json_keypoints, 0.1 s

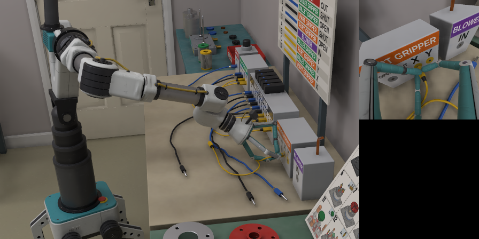R 554 -773 42, 69 -49 -53, -72 -37 -59, 6, tips 0 0 159, 9 8 166, -15 4 169. Base. Camera -252 -1905 877, 33 83 -45, 91 -40 -6
{"arm": {"points": [471.3, -714.9, 105.6, 563.5, -768.6, 49.3, 545.3, -778.0, 34.1], "thumb": [0.0, -0.1, 159.2], "index": [8.7, 8.3, 166.3], "middle": [-14.9, 3.8, 169.5]}, "base": [0.0, 0.0, 0.000]}

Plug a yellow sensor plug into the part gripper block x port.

{"arm": {"points": [479.0, -716.9, 108.9, 574.6, -768.8, 55.6, 551.1, -781.2, 35.8], "thumb": [0.0, 7.6, 155.0], "index": [-14.2, -8.0, 150.4], "middle": [14.3, -8.3, 149.0]}, "base": [0.0, -0.2, 0.000]}
